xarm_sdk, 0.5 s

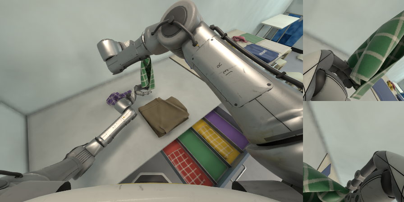R 762 45 1196, 22 -87 -44, 97 25 0, 0, tips 17 42 134, 27 54 136, 7 55 135, -12 51 131. L 704 21 967, 30 -94 -12, -95 -31 5, 41, tips 14 -22 134, 25 -79 135, 7 -79 135, -11 -80 132. Base. Head 0 52. Camera 132 2 1552, 62 0 -79, 0 -100 0
right.set_servo_cartesian([762.0, 45.2, 1196.3, -179.8, 64.1, 104.4])
right.set_gripper_position(0)
right.move_thumb(17.1, 42.2, 134.4)
right.move_index(26.5, 54.3, 135.8)
right.move_middle(6.8, 54.5, 135.3)
right.move_ring(-11.5, 51.1, 130.9)
left.set_servo_cartesian([703.6, 21.3, 966.7, 157.2, -82.3, -49.2])
left.set_gripper_position(333)
left.move_thumb(13.9, -22.1, 133.7)
left.move_index(24.8, -78.9, 135.5)
left.move_middle(6.5, -79.0, 135.0)
left.move_ring(-11.3, -80.1, 131.8)
base.move(0.0, 0.0, 0.0)
head.move(-0.1, 51.6)

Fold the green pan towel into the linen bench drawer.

right.set_servo_cartesian([762.0, 44.8, 1196.3, -179.8, 64.1, 104.4])
right.move_thumb(19.1, 62.2, 126.6)
right.move_index(21.5, 41.4, 130.5)
right.move_middle(5.8, 49.5, 131.9)
right.move_ring(-11.5, 51.9, 131.8)
left.set_servo_cartesian([709.8, 7.2, 966.2, 157.5, -82.3, -49.5])
left.set_gripper_position(337)
left.move_thumb(13.6, -21.3, 134.1)
left.move_index(24.8, -78.7, 135.5)
left.move_middle(6.6, -79.0, 135.0)
left.move_ring(-11.3, -80.5, 131.7)
base.move(0.0, 0.1, 0.0)
